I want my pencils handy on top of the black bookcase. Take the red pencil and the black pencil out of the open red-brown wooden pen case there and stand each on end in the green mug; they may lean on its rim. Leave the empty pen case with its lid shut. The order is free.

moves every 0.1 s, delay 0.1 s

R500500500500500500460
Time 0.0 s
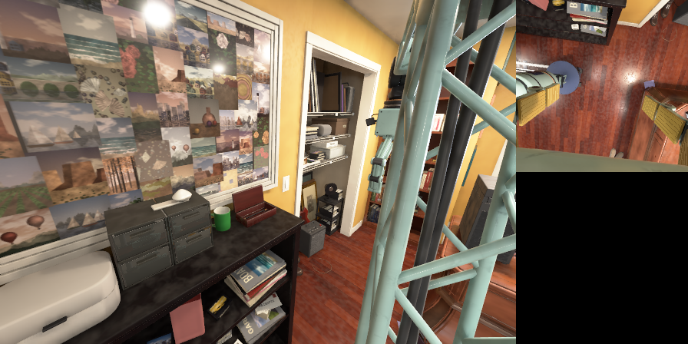C518 R603560395500600500576500565176e543455295

R496502503500502500460
R489505507500504500460
R479509514500508499460
R469511522500512499460
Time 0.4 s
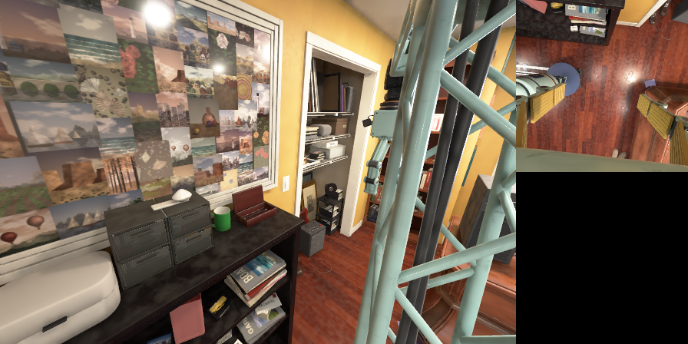C518 R597563399501600500581499558138e543455296

R461513526500514499460
R457515528500515499460
R456515527501516500460
R456515528501517500460
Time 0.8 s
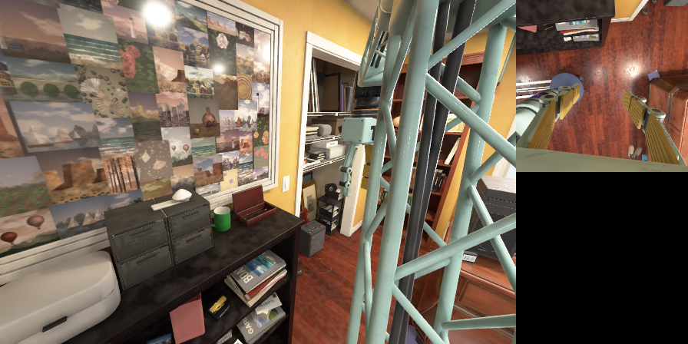C518 R581568409504600499591497541087e540456302

R457516528501517500460
R457517529501517500460
R456517529502517501460
R456516529502516501474
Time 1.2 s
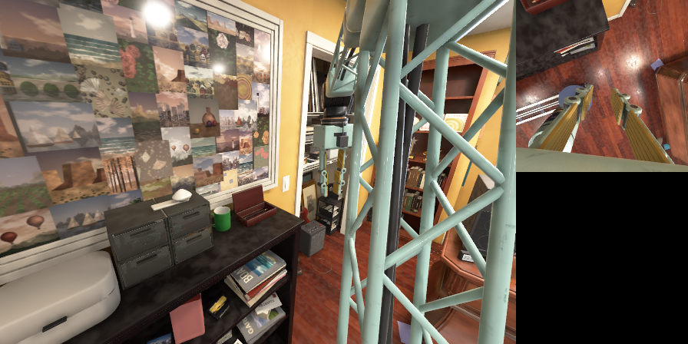C518 R561576422506600497599495514022e537458311

R456515529502516501500
R455513530501517501500
R456513528501517501500
R457514527501517500500
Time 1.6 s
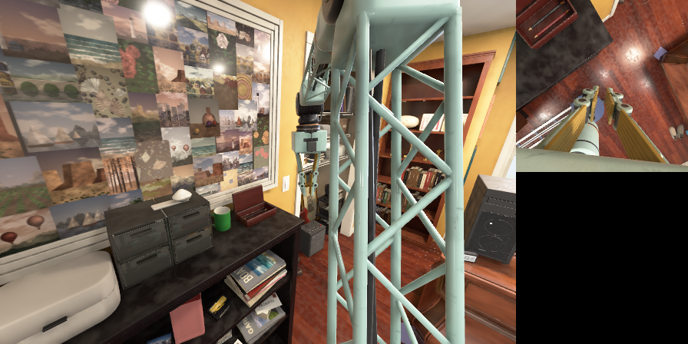C518 R543581434507600496599493489018e532461323

R457514526502516500500
R456515528502516501500
R456515528501517501500
R455515530501517501500
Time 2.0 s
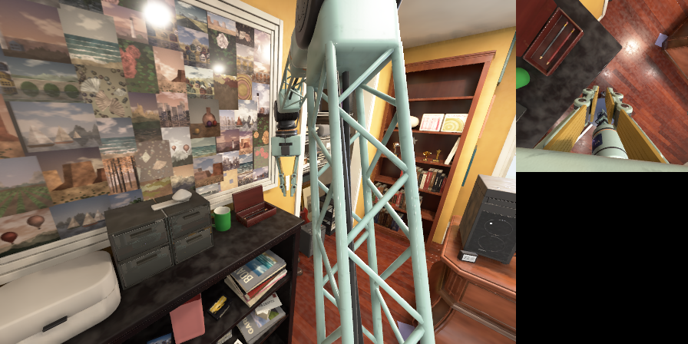C518 R527587444508600495595491469018e526466336

R455516530501517500500
R457517530502516500500
R459521530502516500500
R459525528501516501500
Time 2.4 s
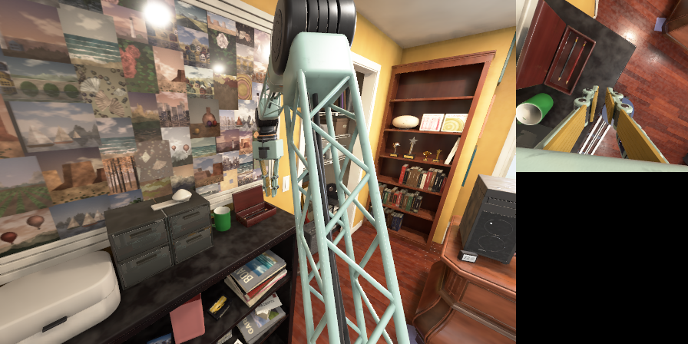C518 R509594457508599493584489447018e518474351

R460530527501516501500
R463533525502515500500
R470533520502512500500
R479530514502509501500
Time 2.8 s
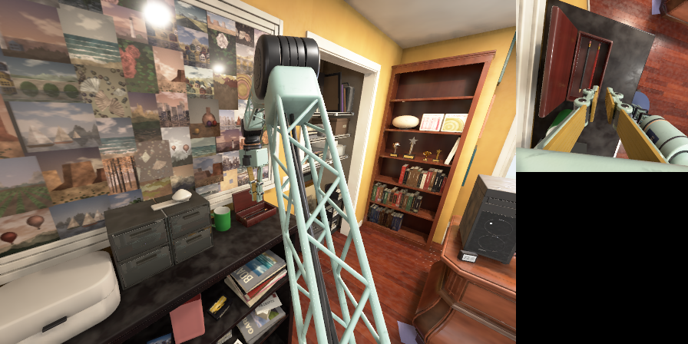C518 R493608467509599491570487429018e510484364

R488525509502506501500
R494518505502504501500
R497511503501502501500
hold
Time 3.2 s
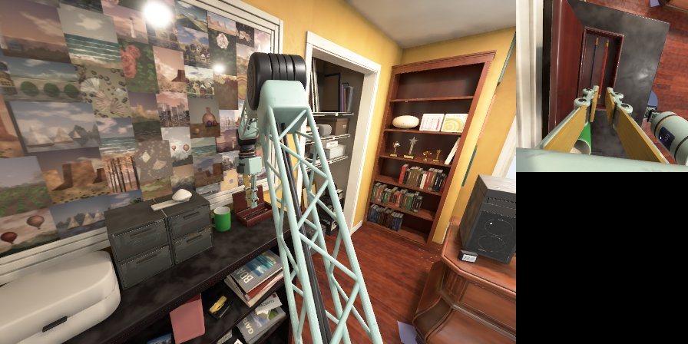C518 R490615469508599491566488426018e507487369

hold
R500500500501500501500
hold
hold
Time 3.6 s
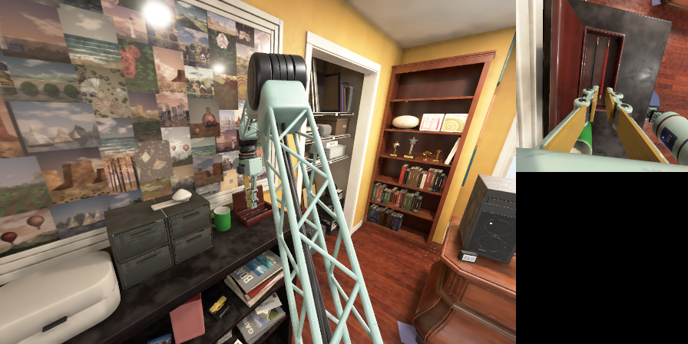C518 R490615469507599492566489425018e507487368

R500504500
R499512499
R499520498
R499525498500501500500
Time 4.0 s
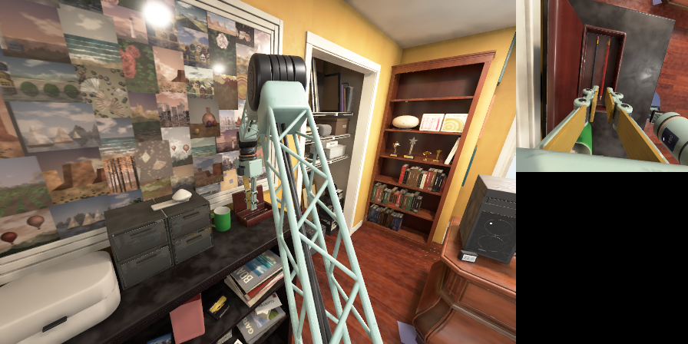C518 R490621469507599492566489425018e507488370

R501526498
R501526498
R502521498
R501515499
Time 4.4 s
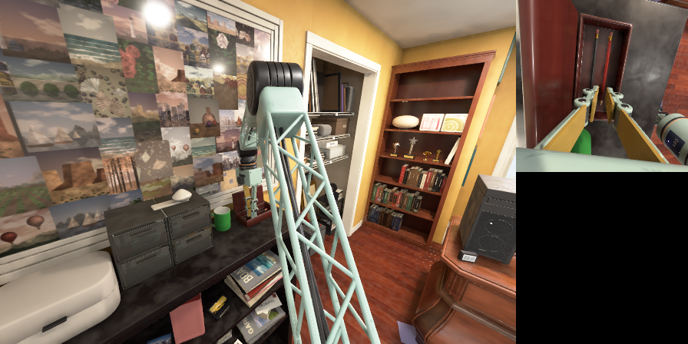C518 R490631468507599492565489425018e507490373

R501509499
hold
hold
R500501500500500500482
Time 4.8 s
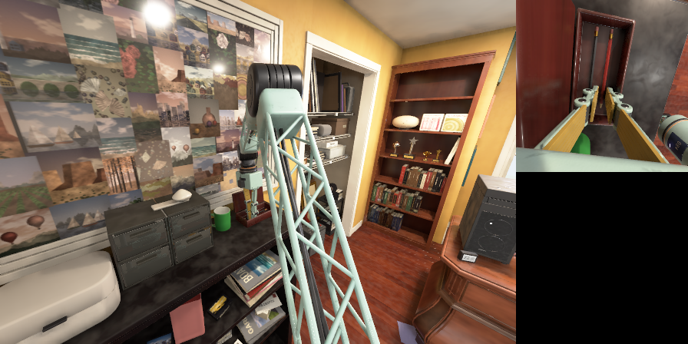C518 R490632468507599492565490425018e506491373

hold
hold
hold
hold
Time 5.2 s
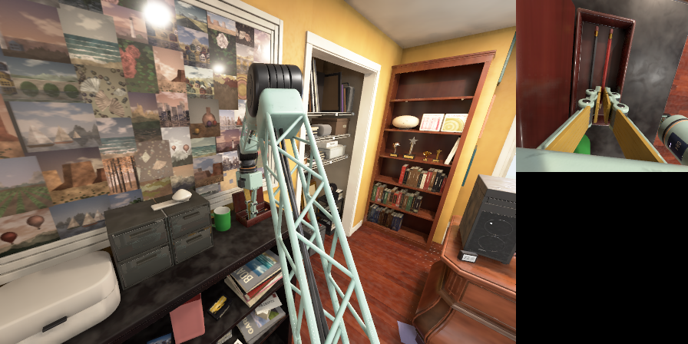C518 R490632468507599492565489425006e506491373

hold
R500492501
R499482502
R496468501
R493460501499501502500
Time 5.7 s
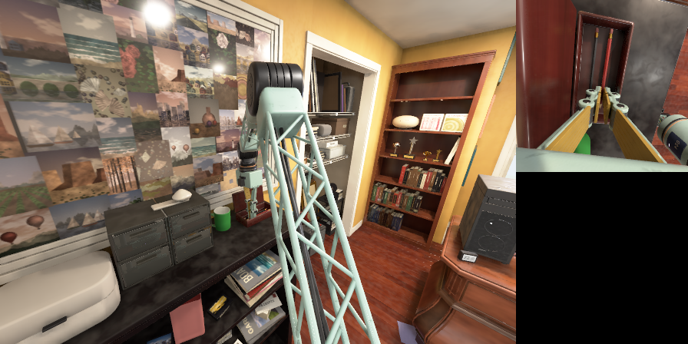C518 R489625468507599492565490425006e507489371

R486457497496502507500
R480460493494504512500
R476465490492506515500
R475469489491507517500
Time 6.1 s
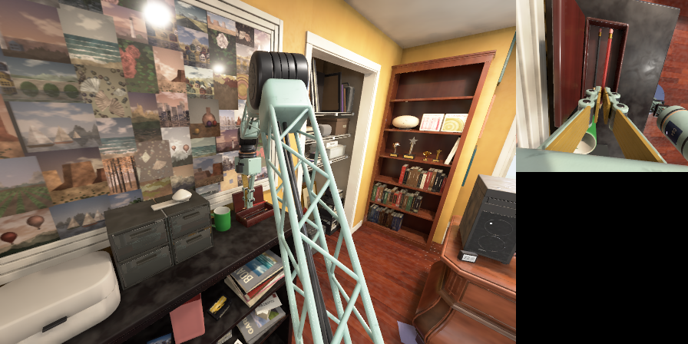C518 R483610466496599488563493423006e510485367

R474472489491506518500
R473473489490506518500
R473474489491507518500
R474476489491507518500
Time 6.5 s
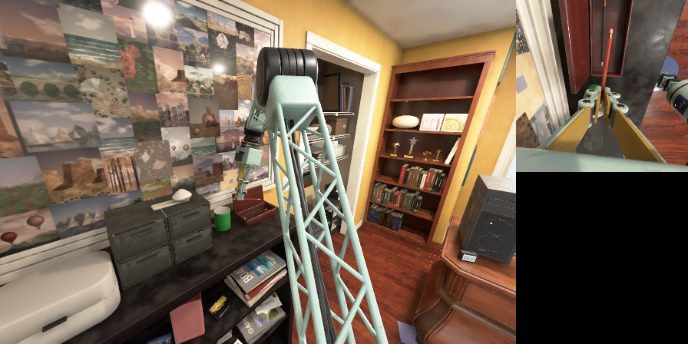C518 R471597461471593479555498417006e514485367

R475477488491506519500
R475478489491506519500
R475481489491507519500
R475483488491507518500
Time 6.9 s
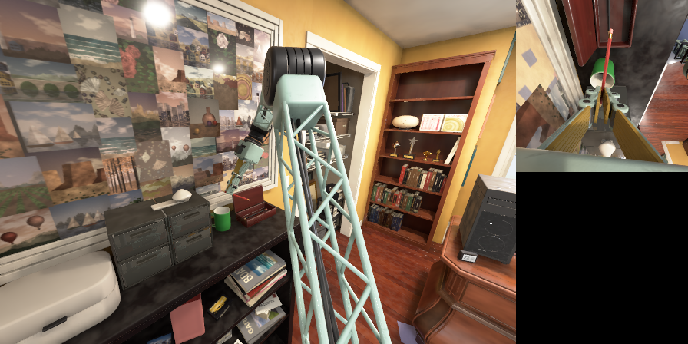C518 R461588456448581473548501412006e518484367

R475485488491507518500
R474486489491506518500
R475488489492506518500
R477488489492506517500
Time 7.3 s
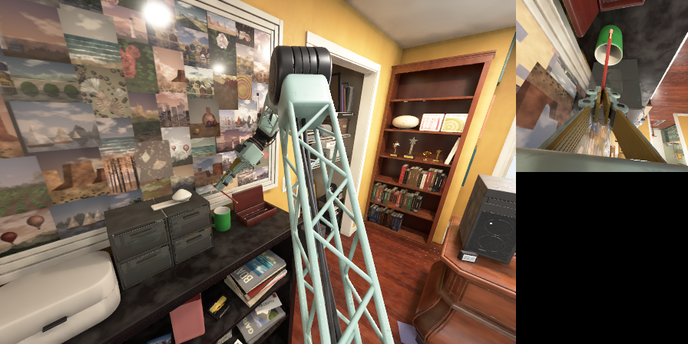C518 R450582451429563470539501408006e520484367

R480490490493506515500
R483492493494505512500
R488495495496503509500
R492497497497502506500
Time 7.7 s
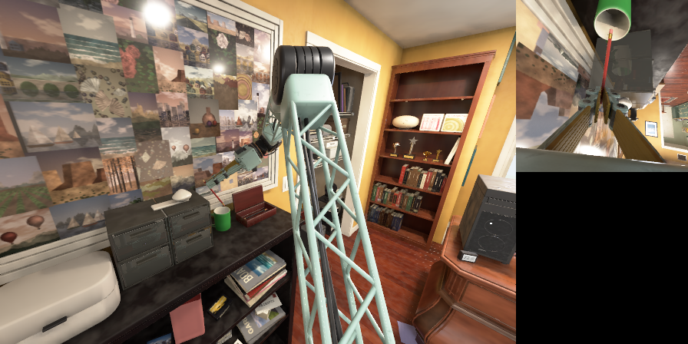C518 R443578448418549471533500406006e521484367

hold
hold
R500500500
hold
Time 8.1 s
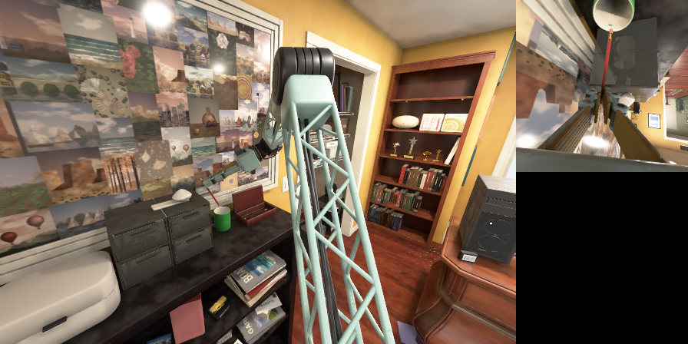C518 R442578448416545471532500405006e522484367

R500501500
R501508500
R503517501
R505526502
R507532504
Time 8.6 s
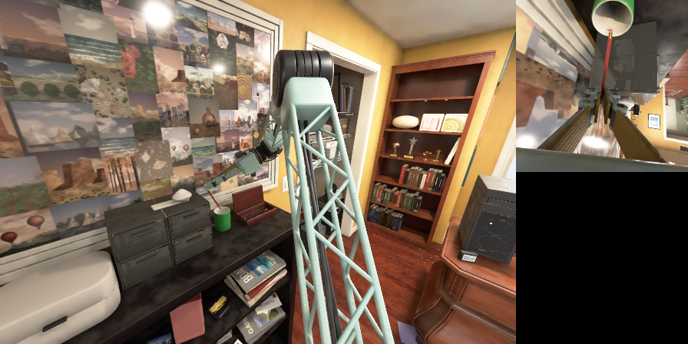C518 R443585448415545471532500405006e522486370

R509535504
R510536504
R509533503
R508528503
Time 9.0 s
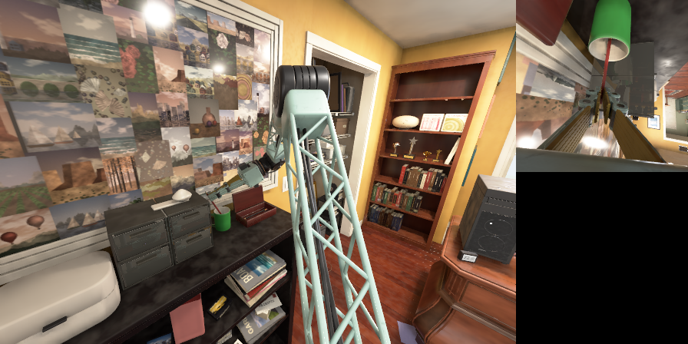C518 R447600450415544471532500405006e524492377

R506521501
R504514501501500499514
R501507500
hold
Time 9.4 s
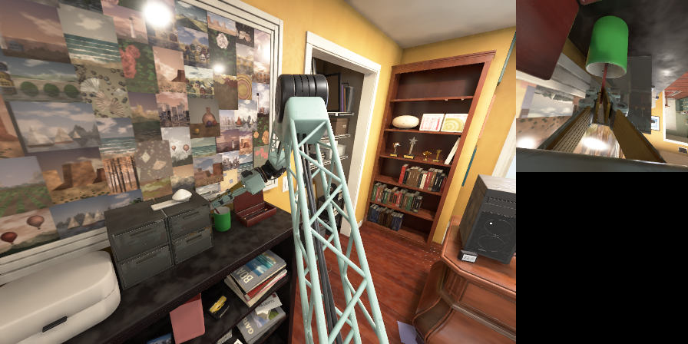C518 R448605450415545471532500405020e524495380

hold
hold
hold
R506494502
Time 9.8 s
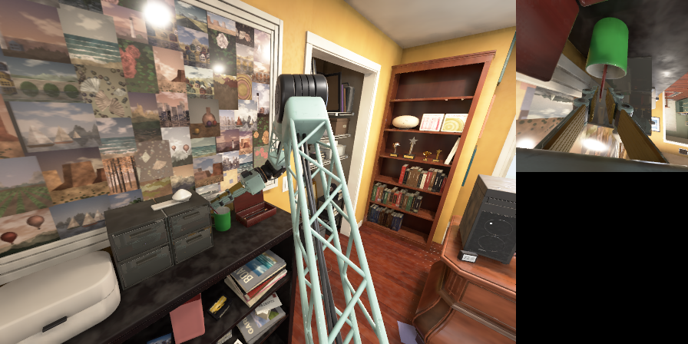C518 R448605450415545472532500405020e524495380

R512488505500500499500
R520486508503499496500
R524488511506497492500
R524494512508496488500
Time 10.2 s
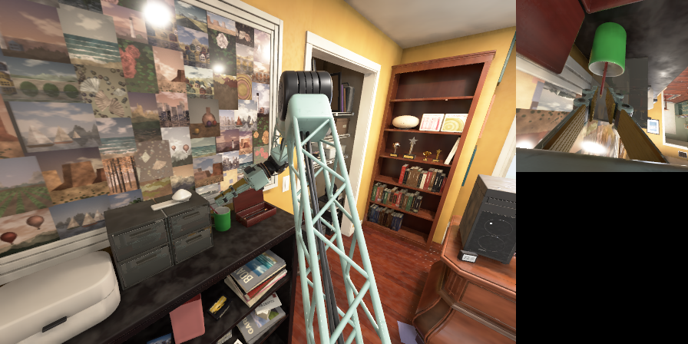C518 R457599454420553472535503406020e527492378

R521501512509496486500
R517506511510496485500
R518506511511495484500
R519505511512495484500
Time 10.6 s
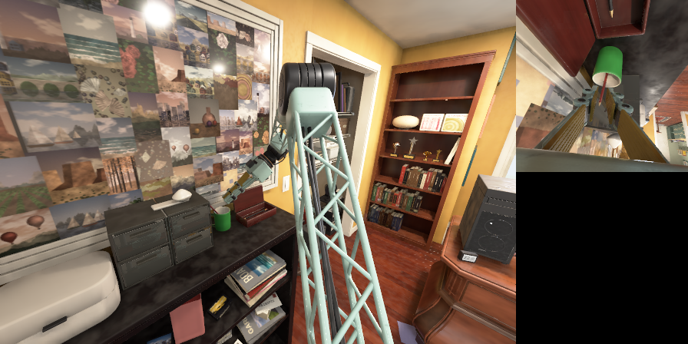C518 R464601458432569475541507409020e525489373

R518505512512496484500
R518504511511496484500
R518503511511496483500
R518503510512495483500
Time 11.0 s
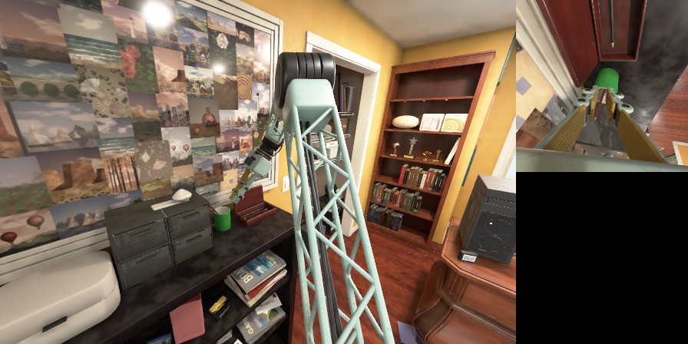C518 R473603463452586484549512414020e522485368

R518505509512495483500
R517507510512496483500
R518509510512496484500
R517513510511496484500
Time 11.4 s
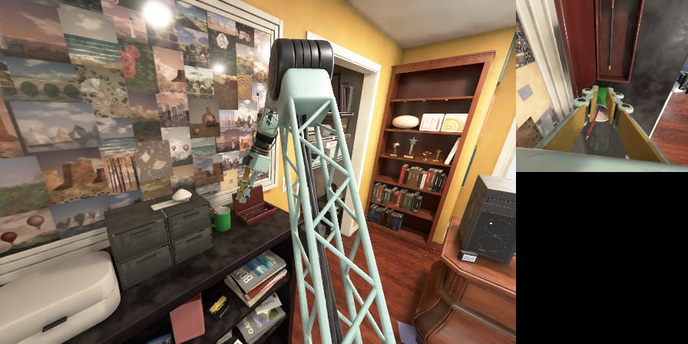C518 R479606467469595494557514419020e518481362

R517517509511496484500
R515518508510496486500
R513516506508497488500
R510514505506498491500
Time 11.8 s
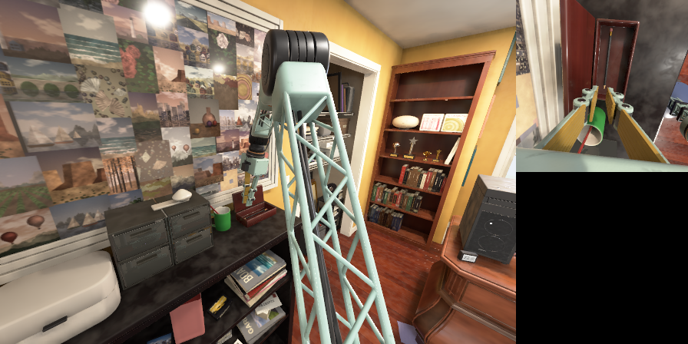C518 R486613471488599506564513424020e515480359

R506510503505499494500
R503505501503499496500
hold
hold
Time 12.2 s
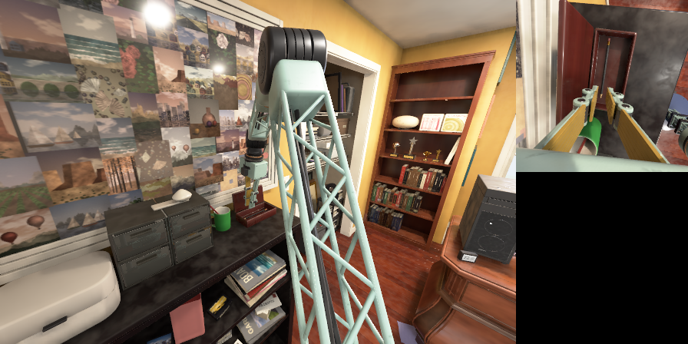C518 R487615471492599509565512425020e513479359

hold
hold
hold
R501501499
hold
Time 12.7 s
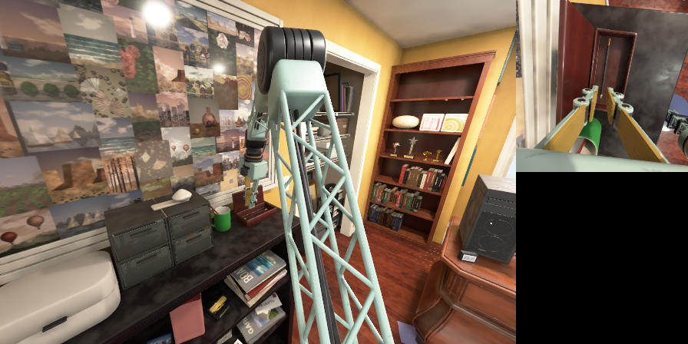C518 R487615471492599509565512425020e513479359

hold
hold
R500508501
R500516502
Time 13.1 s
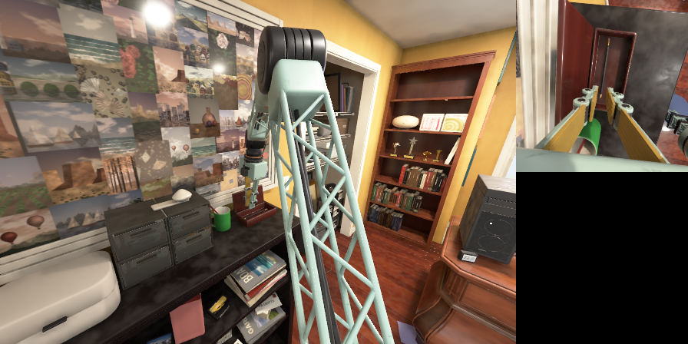C518 R488617471492599509565512425020e513479359

R500525503
R499527503
R499526503
R498525502
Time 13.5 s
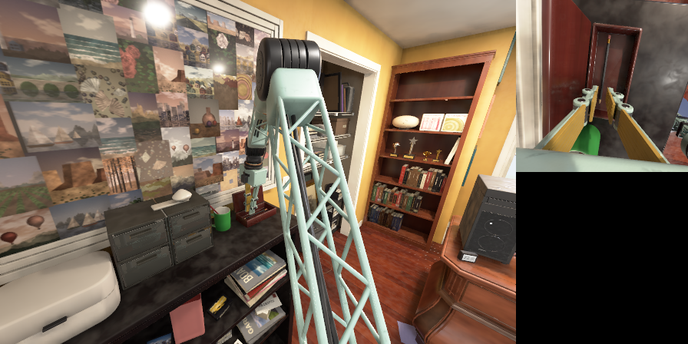C518 R487627472492599509565512425020e512483364

R499519501
R498511500
R499504500
hold
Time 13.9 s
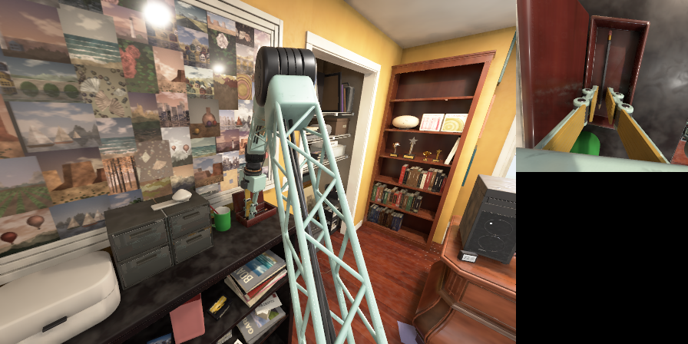C518 R487632473492599509565512425020e511485367

hold
R499503500500500500480
hold
hold
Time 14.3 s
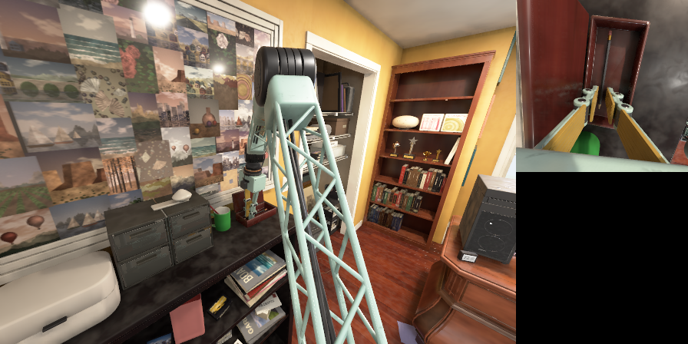C518 R487632472493599509565511425007e511485367

hold
hold
hold
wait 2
R500493499
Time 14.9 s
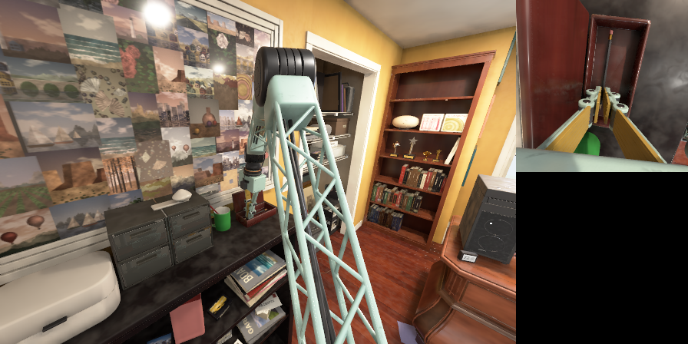C518 R487632472492599509565512425006e511485367

R501483498
R502467495500500501500
R500457494499501502500
R493454491495502506500
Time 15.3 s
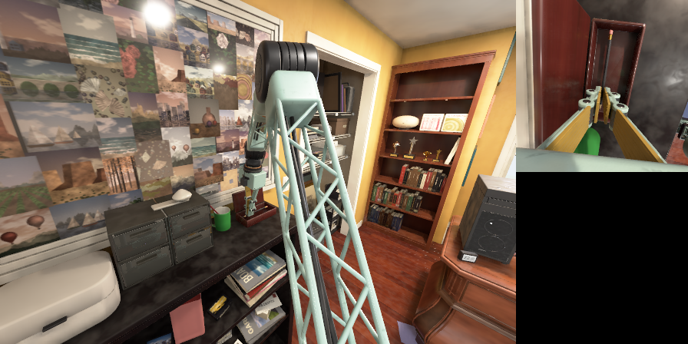C518 R487623471492599510565513425006e513480360

R485459489491503511500
R480465488488503515500
R476469487488504517500
R474472488488504517500
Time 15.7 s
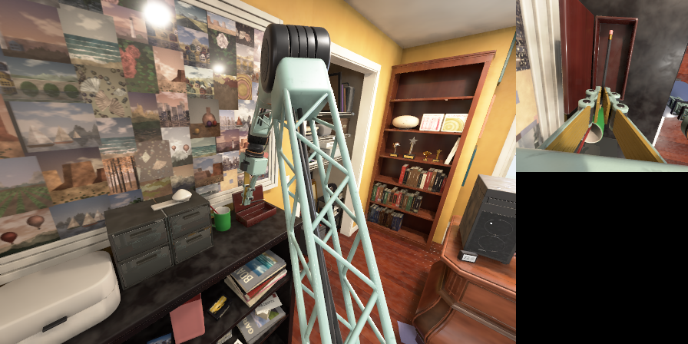C518 R479605466475597499558514420006e516478358

R474474487487504517500
R474474488487504517500
R474475487488504518500
R474476486488504518500
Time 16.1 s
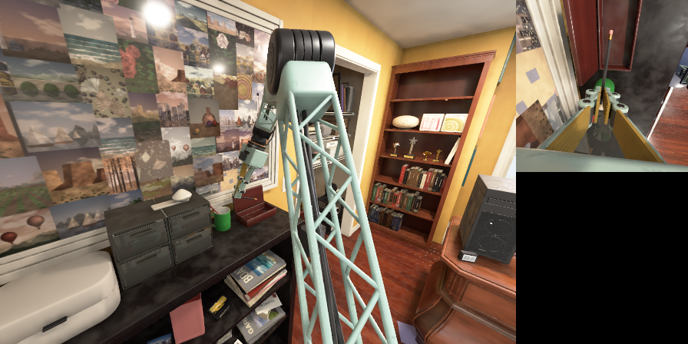C518 R469594460455588487550512414006e519480360

R475478485488504518500
R475480486488504517500
R477481486488504517500
R478484486488504518500
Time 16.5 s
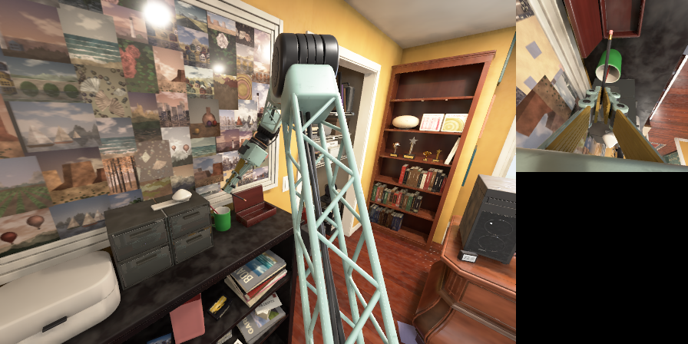C518 R459585454437574478542509410006e521481362

R478486486488504518500
R478488486488504517500
R479489486489503516500
R482490489490503514500
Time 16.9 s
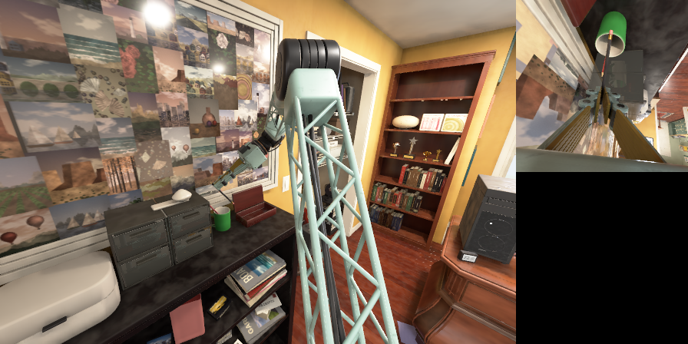C518 R450579448421555473535504407006e523482365

R486492491492503512500
R491496494494502509500
R494498495496501506500
hold
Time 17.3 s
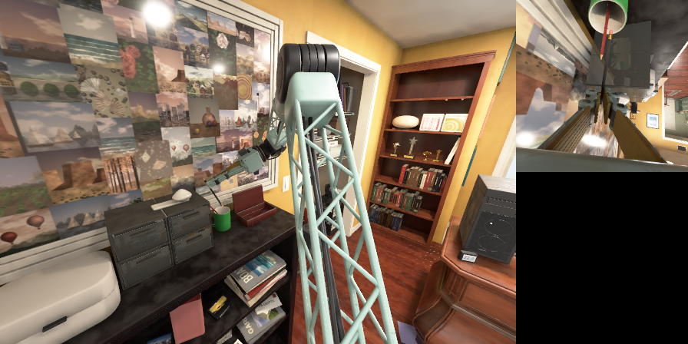C518 R445577446414543472532501405006e524484367

hold
hold
hold
hold
hold
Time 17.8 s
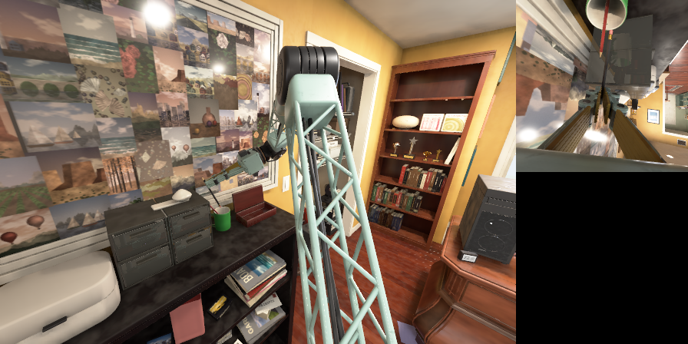C518 R445577445414541471532500405006e524484367

hold
R499499500
hold
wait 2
R501507500
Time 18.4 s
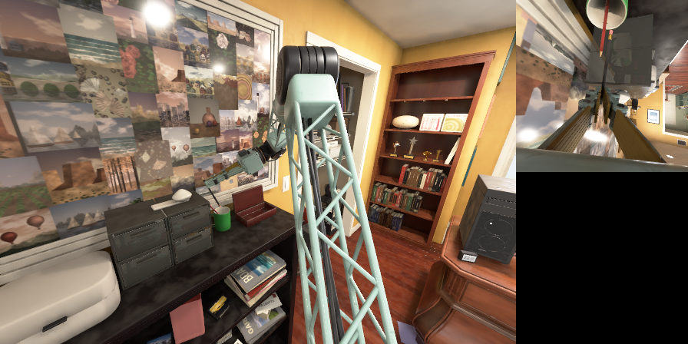C518 R445577445414541471532500405006e524484367

R502514500
R503522501
R505526501
R506529501
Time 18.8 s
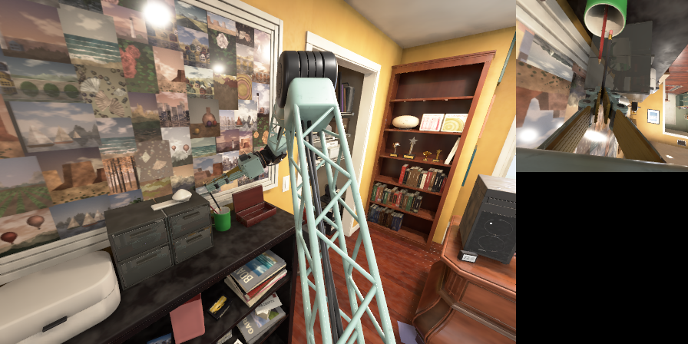C518 R446586445413540471532500405006e524487370

R507530501
R508530501
R508530502
R507526503
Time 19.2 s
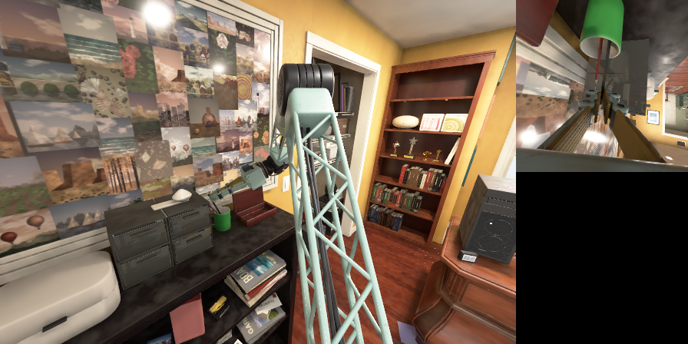C518 R449599446413540471532500405006e526492376

R506522503
R504516502
R503510500500500499514
R501505500500500499511
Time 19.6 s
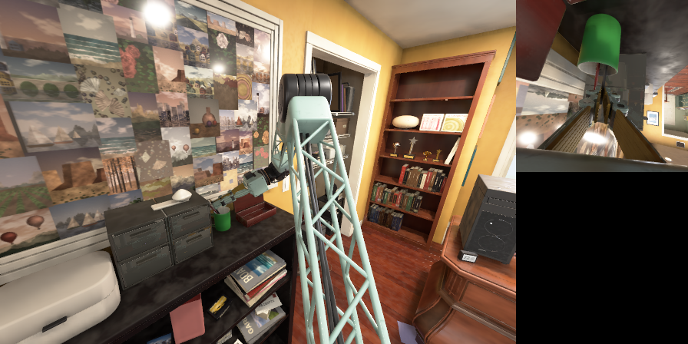C518 R451605447413540470532500405008e526495380

hold
hold
R500500500
hold
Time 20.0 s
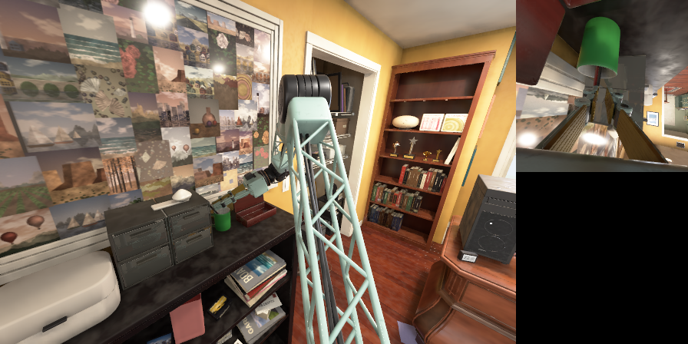C518 R451605447414541470532500405017e526495380

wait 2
R506494502
R513487506501500500521
R521483513504499496500
R524484518507498492500
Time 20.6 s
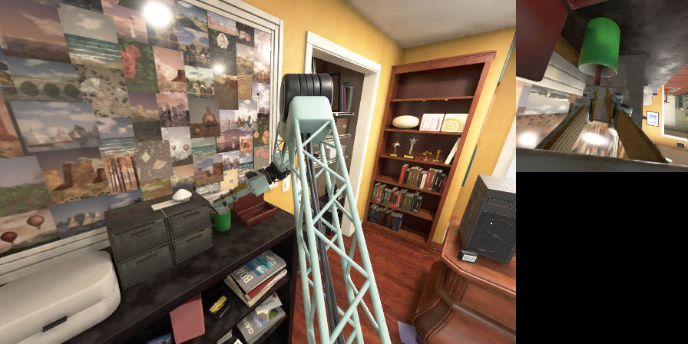C518 R455602448414542471532501405024e529494379

R521487521510498489500
R518492522512498487500
R514495523512497485500
R514495523513497485500
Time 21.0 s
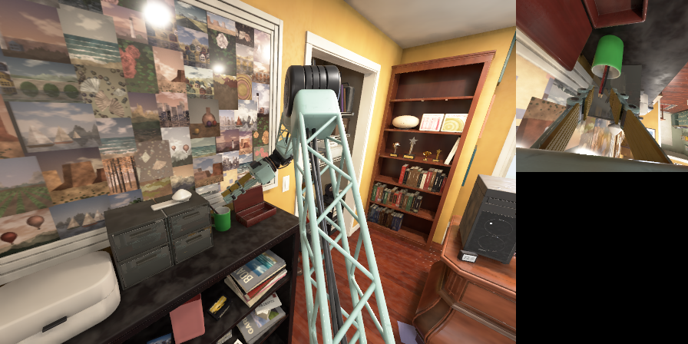C518 R463597457423558475536508407038e528490375

R515493522513497485500
R515493521514498485500
R514494522514498484500
R514494521514498484500
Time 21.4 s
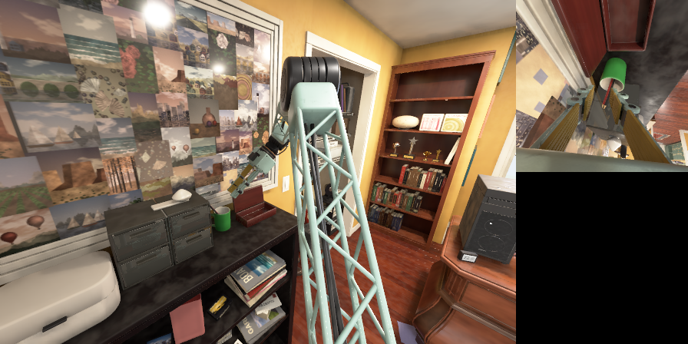C518 R470594468440578485544517412038e526486370

R514494522514498484500
R514494523514497484500
R514494523514497484500
R514495523514498485500
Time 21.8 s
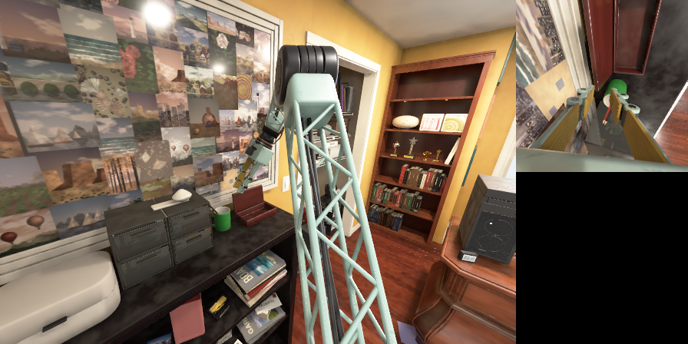C518 R476592476455589496551522417038e522483365

R514499522514498485500
R514503521513498485500
R512504517512498486500
R510504513510498488500
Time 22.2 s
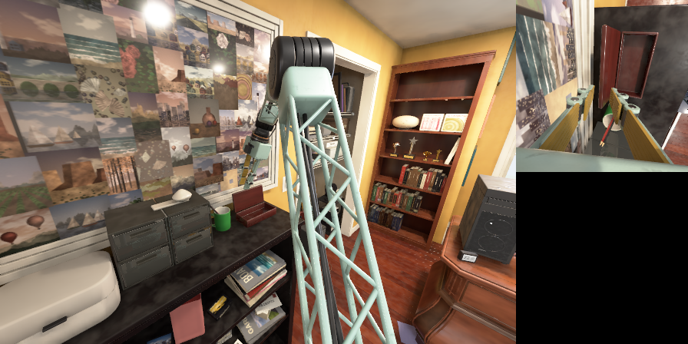C518 R482592485473596510559525423038e518481362

R508504510508499491500
R505504507506500494500
R502503503
hold
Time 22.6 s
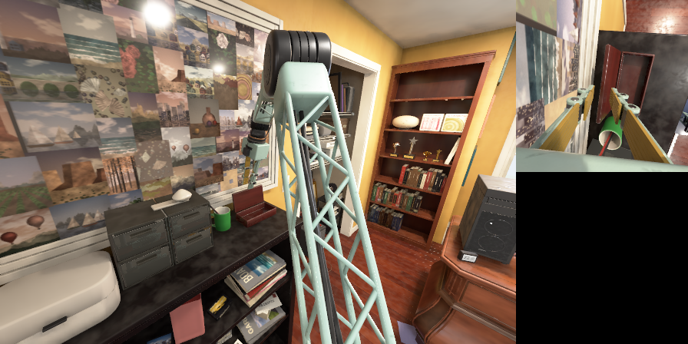C518 R485593488483597519562526426038e516479359

hold
hold
R500508500
R500517500
